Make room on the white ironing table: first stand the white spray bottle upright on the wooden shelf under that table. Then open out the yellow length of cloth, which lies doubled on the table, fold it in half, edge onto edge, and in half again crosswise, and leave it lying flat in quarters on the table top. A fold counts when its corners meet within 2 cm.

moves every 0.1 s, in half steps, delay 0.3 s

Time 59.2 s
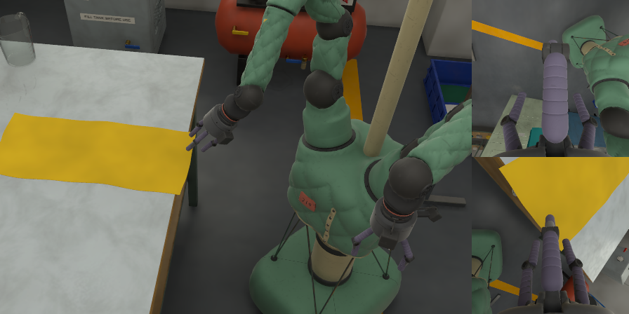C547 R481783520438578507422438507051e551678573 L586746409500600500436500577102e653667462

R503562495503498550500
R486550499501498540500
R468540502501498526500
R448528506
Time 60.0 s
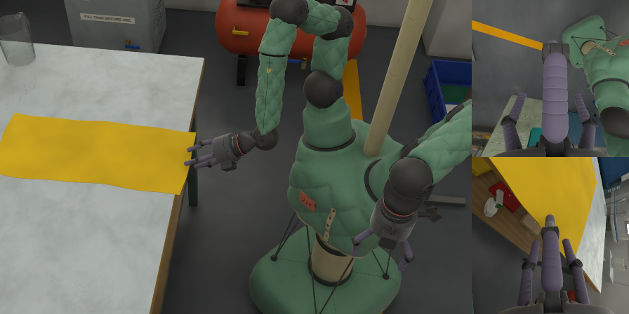C547 R476800520414551509450414505051e541694558 L586746409500600500436500577102e653667462

R498496502500500502460
R500496502500500500460
R500498502500500500460
R500498502
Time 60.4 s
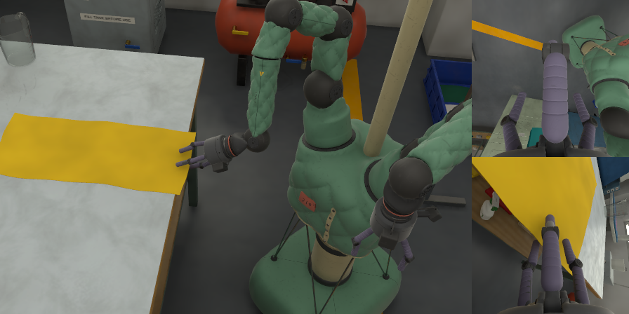C547 R472801521414550509451413505051e539695558 L586746409500600500436500577102e653667462

hold
R502498502500500500462
hold
hold
hold
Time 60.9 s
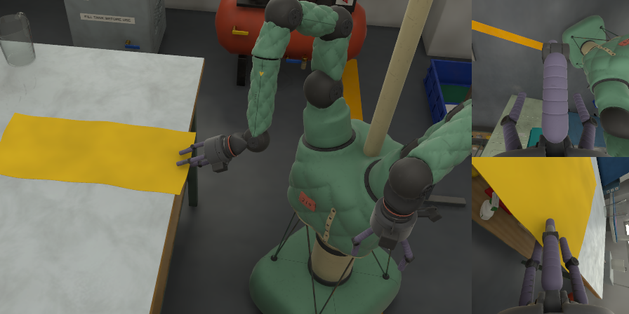C547 R472801521414550509450413505012e539695558 L586746409500600500436500577102e653667462

hold
hold
R503504504502500498497
hold
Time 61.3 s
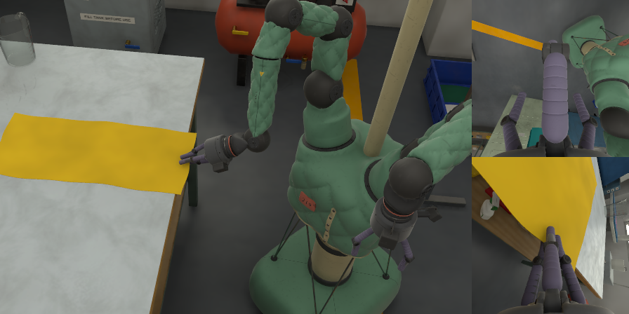C547 R472800520413549509451413505006e539695558 L586746409500600500436500577102e653667462

hold
hold
hold
R505508503501500496508
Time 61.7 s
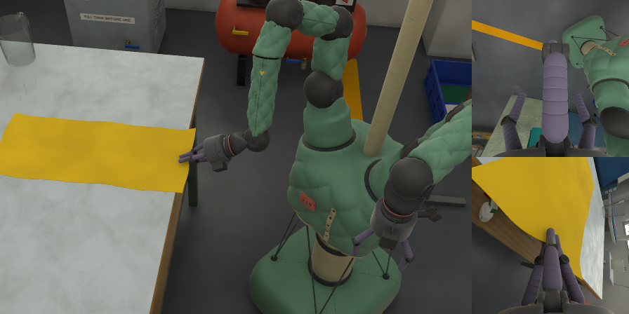C547 R472799520413548509452412505004e539695558 L586746409500600500436500577102e653667461

hold
hold
R505506503
hold
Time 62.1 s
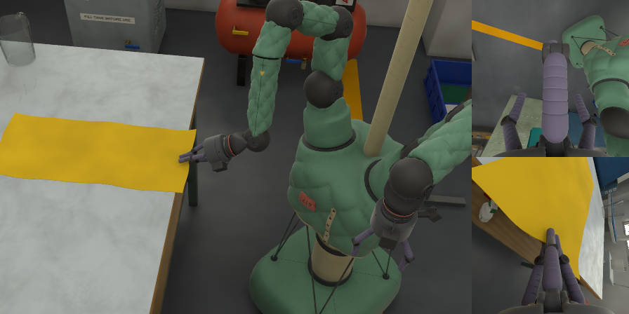C547 R472799520413548509452412506004e539695558 L586746409500600500436500577102e653667461

hold
hold
hold
hold
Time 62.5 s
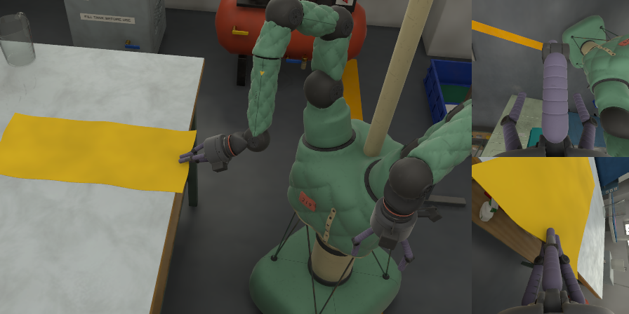C547 R472800520413549509451413506005e539695558 L586746409500600500436500577102e653667461

hold
R524506500
R546510498502500500500
R566522496500498502500
R572530495501498504500
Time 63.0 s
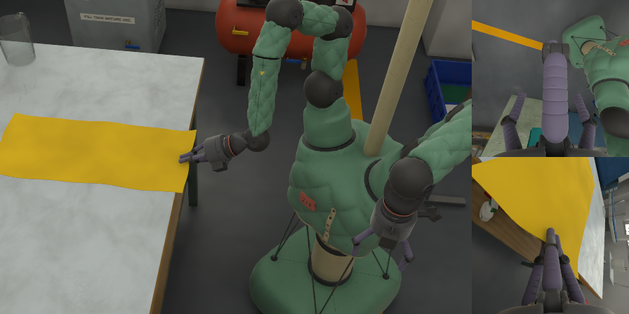C547 R472800520413549509451413506005e539695558 L586746409500600500436500577102e653667461

R552522496501500506500
hold
hold
R504500501
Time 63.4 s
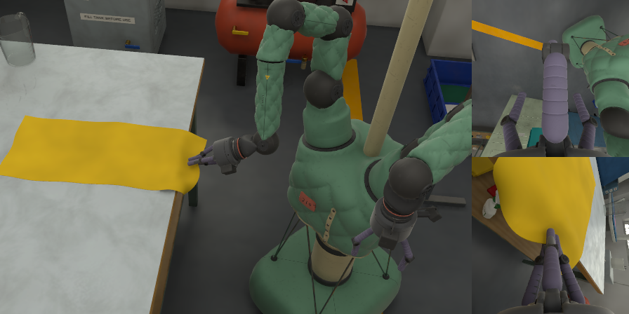C547 R481803520413548508452412505004e540697555 L586746409500600500436500577102e653667462

hold
hold
hold
hold
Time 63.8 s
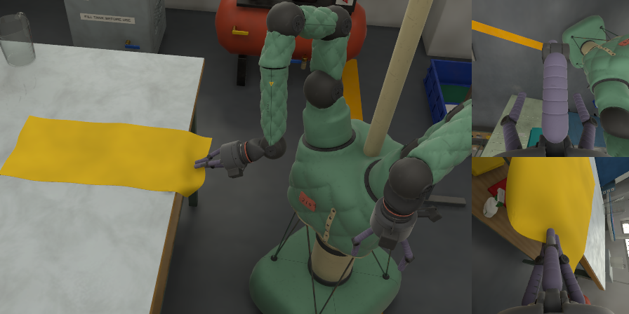C547 R483804519412547509453412505004e540698554 L586746409500600500436500577102e653667462

R500500502
hold
hold
hold
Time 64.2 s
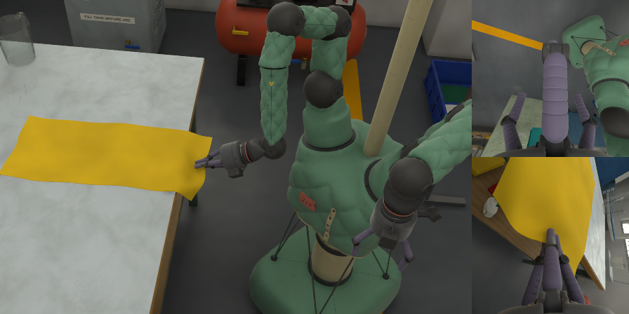C547 R483804519412547509453412505004e540698554 L586746409500600500436500577102e653667462

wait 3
R502532502501500504500
R502564502499500508500
R504594501500500512500e437596434
R506604501501498514500e421610427
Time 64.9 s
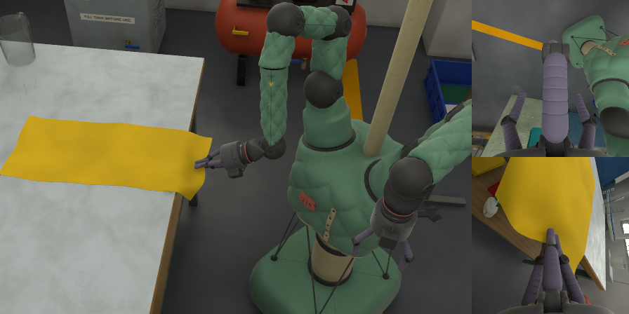C547 R483805519412546509454411505004e539699553 L586746409500600500436500577102e653667462

R508608501501498514500e413620425
R508610501501498514500e416630430 Le500500498
R508610501501500514500e431640444
R508608501501500514500
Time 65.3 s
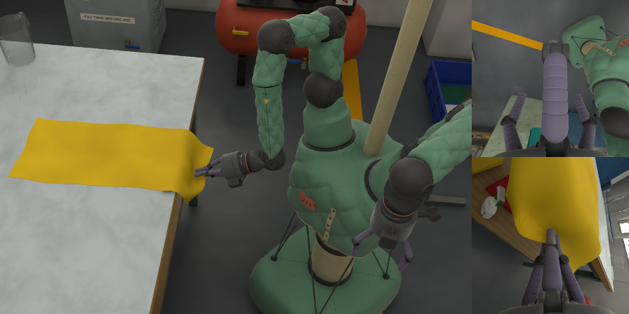C547 R483820520409540509460409504004e529714543 L586746409500600500436500577102e653667462

R508608501501500514500
R509608502501500514500
R509608502501498514500
R509600502
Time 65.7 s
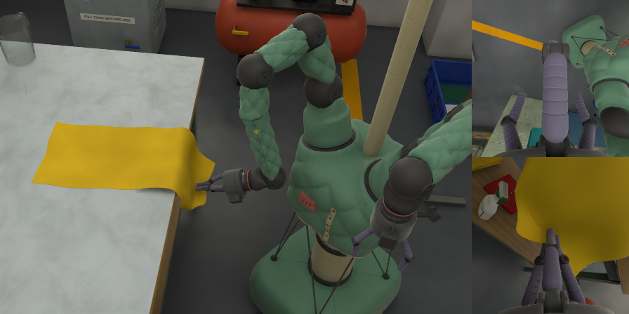C547 R484838519406533510467406503004e520736535 L586746409500600500436500577102e653667462

R508550501499498494500e480546493
R510492500498500476500e484450493
R510442500497500462500e488364500
R512418500496500454500e502326512
